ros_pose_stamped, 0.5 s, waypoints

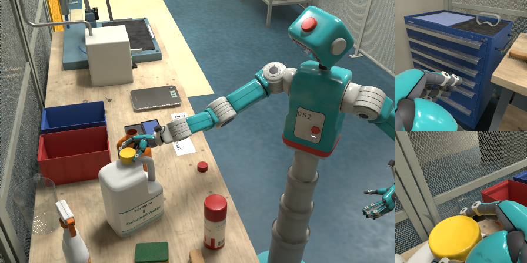R 532 -383 262, 91 -9 -40, -10 -100 1, 40, tips 10 8 82, 16 57 83, 4 58 83, -6 28 37, -14 27 34. L 266 236 172, 14 -81 -57, -98 -17 0, 63, tips 10 8 81, 14 -70 82, 3 -70 83, -8 -70 80, -19 -69 68. Camera 1174 227 988, -69 -41 -60, -51 86 0
right_pose: {position: {x: 0.5321, y: -0.3833, z: 0.2617}, orientation: {x: 0.837, y: -0.037, z: 0.545, w: 0.031}}
right_gripper: {position: 0.0398}
right_thumb: {thumb_x: 0.0099, thumb_y: 0.0076, thumb_z: 0.0819}
right_index: {index_x: 0.0155, index_y: 0.0570, index_z: 0.0829}
right_middle: {middle_x: 0.0036, middle_y: 0.0575, middle_z: 0.0827}
right_ring: {ring_x: -0.0062, ring_y: 0.0278, ring_z: 0.0373}
right_little: {little_x: -0.0140, little_y: 0.0268, little_z: 0.0340}
left_pose: {position: {x: 0.2660, y: 0.2360, z: 0.1717}, orientation: {x: 0.679, y: -0.569, z: 0.354, w: 0.299}}
left_gripper: {position: 0.0634}
left_thumb: {thumb_x: 0.0099, thumb_y: 0.0077, thumb_z: 0.0813}
left_index: {index_x: 0.0139, index_y: -0.0695, index_z: 0.0821}
left_middle: {middle_x: 0.0026, middle_y: -0.0699, middle_z: 0.0827}
left_ring: {ring_x: -0.0083, ring_y: -0.0702, ring_z: 0.0802}
left_little: {little_x: -0.0186, little_y: -0.0687, little_z: 0.0676}

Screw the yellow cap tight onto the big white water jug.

right_pose: {position: {x: 0.5303, y: -0.3827, z: 0.2609}, orientation: {x: 0.838, y: -0.050, z: 0.542, w: 0.035}}
right_gripper: {position: 0.0504}
right_thumb: {thumb_x: 0.0098, thumb_y: 0.0001, thumb_z: 0.0818}
right_index: {index_x: 0.0152, index_y: 0.0632, index_z: 0.0830}
right_middle: {middle_x: 0.0032, middle_y: 0.0639, middle_z: 0.0829}
right_ring: {ring_x: -0.0063, ring_y: 0.0278, ring_z: 0.0370}
right_little: {little_x: -0.0138, little_y: 0.0268, little_z: 0.0341}
left_pose: {position: {x: 0.2659, y: 0.2364, z: 0.1717}, orientation: {x: 0.679, y: -0.569, z: 0.354, w: 0.299}}
left_thumb: {thumb_x: 0.0099, thumb_y: 0.0076, thumb_z: 0.0813}
left_index: {index_x: 0.0139, index_y: -0.0694, index_z: 0.0821}
left_middle: {middle_x: 0.0026, middle_y: -0.0697, middle_z: 0.0827}
left_little: {little_x: -0.0186, little_y: -0.0686, little_z: 0.0676}
